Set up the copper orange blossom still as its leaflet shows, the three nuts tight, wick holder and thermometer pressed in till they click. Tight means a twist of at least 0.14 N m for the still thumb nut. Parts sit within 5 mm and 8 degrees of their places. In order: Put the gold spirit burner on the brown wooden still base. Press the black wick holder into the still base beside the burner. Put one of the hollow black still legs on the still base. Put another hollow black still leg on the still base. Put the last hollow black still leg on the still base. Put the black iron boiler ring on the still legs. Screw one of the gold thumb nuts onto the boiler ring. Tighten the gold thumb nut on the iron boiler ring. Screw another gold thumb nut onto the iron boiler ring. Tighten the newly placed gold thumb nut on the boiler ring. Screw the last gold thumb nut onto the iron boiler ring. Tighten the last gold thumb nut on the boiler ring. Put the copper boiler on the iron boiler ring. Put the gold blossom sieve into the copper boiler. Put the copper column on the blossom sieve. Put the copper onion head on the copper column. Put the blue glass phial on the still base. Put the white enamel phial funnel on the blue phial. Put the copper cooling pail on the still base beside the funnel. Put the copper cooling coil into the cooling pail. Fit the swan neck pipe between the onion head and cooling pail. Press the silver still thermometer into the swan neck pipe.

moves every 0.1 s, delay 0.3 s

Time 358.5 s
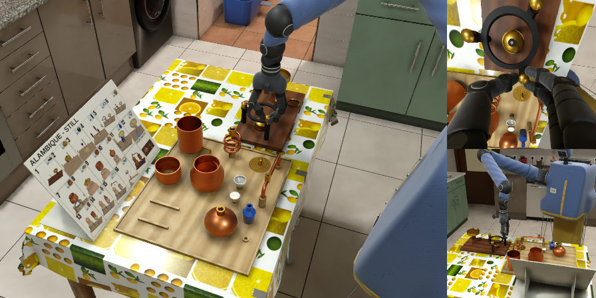C542 R539730549501600499596499472008t500485676i515516678m485516678e634597576

hold
hold
R500500498
R500501498
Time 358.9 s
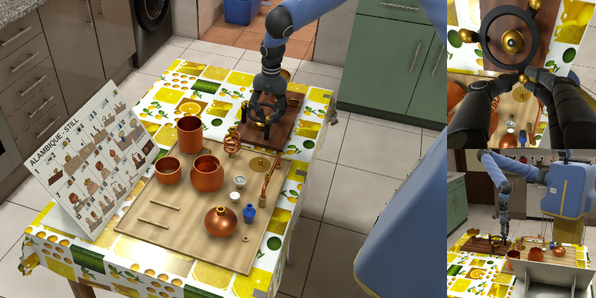C542 R540731549501600499596499472008t500485676i515516678m485515678e634598576

R500502499
R500501499
R500501499
R499501499
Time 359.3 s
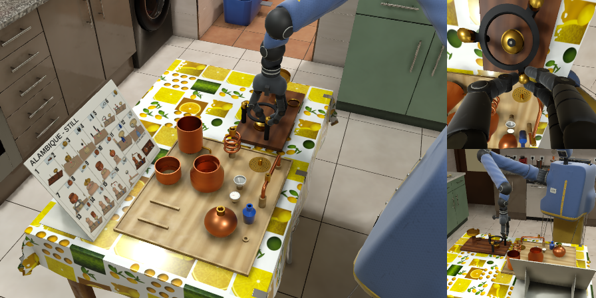C542 R540732549501600499596499472008t500485676i515516678m485515678e633598576

hold
R500500499
hold
hold
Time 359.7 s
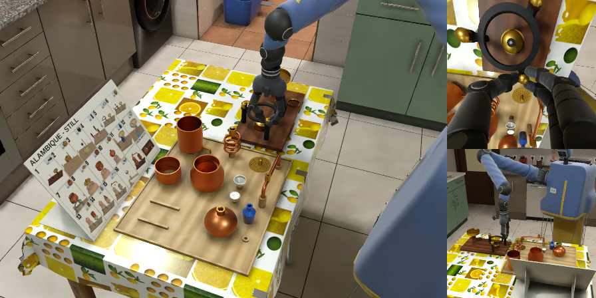C542 R540733549501600499596499472008t500485676i515515678m485515678e633599577

R500500499501505501500
R500500500501511501500
R500500500500516500500
R500500500500521500500e501505503
R500500500500527500500e502506503
R501500500500532500500e503509504
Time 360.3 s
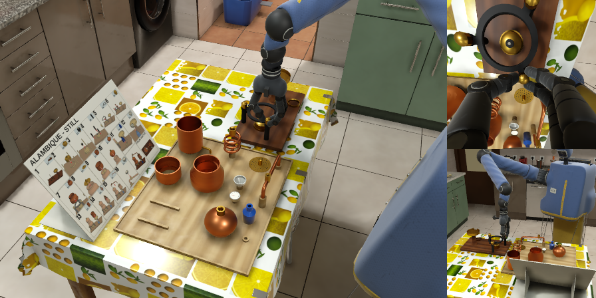C542 R540733549500600500594500466008t500485676i515515678m485515678e634600577

R501500500500534500500e504511505
R501500500500534500500e503511505
R501500500500535500500e503510505
R501500499501535500500e502510504
